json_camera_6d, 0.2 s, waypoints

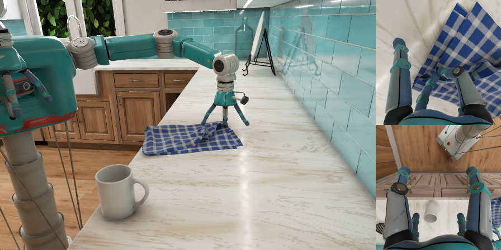R -396 -46 626, 3 93 36, 81 -23 53, 126, tips 0 -73 123, 72 0 123, 0 72 123, -72 0 123. L 135 -5 1004, 3 93 36, -10 36 -93, 0, tips 0 8 121, 81 0 120, 0 -4 119, -78 0 121. Camera 401, -3 -93 -36
{"right": {"position": [-0.396, -0.046, 0.626], "rotation": [-0.583, -0.276, 0.764, 0.812, -0.235, 0.535], "gripper": 0.126, "thumb": [0.000, -0.073, 0.123], "index": [0.072, 0.000, 0.123], "middle": [0.000, 0.072, 0.123], "ring": [-0.072, 0.000, 0.123]}, "left": {"position": [0.135, -0.005, 1.004], "rotation": [0.995, 0.005, -0.101, -0.096, 0.363, -0.927], "gripper": 0.000, "thumb": [0.000, 0.008, 0.121], "index": [0.081, 0.000, 0.120], "middle": [0.000, -0.004, 0.119], "ring": [-0.078, 0.000, 0.121]}}

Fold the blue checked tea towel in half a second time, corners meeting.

{"right": {"position": [-0.396, -0.046, 0.626], "rotation": [-0.583, -0.274, 0.765, 0.812, -0.235, 0.535], "gripper": 0.126, "thumb": [0.000, -0.073, 0.123], "index": [0.072, 0.000, 0.123], "middle": [0.000, 0.072, 0.123], "ring": [-0.072, 0.000, 0.123]}, "left": {"position": [0.140, -0.016, 1.003], "rotation": [0.998, -0.012, -0.055, -0.047, 0.364, -0.930], "gripper": 0.000, "thumb": [0.000, -0.010, 0.108], "index": [0.085, 0.000, 0.117], "middle": [0.000, 0.017, 0.102], "ring": [-0.076, 0.000, 0.122]}}
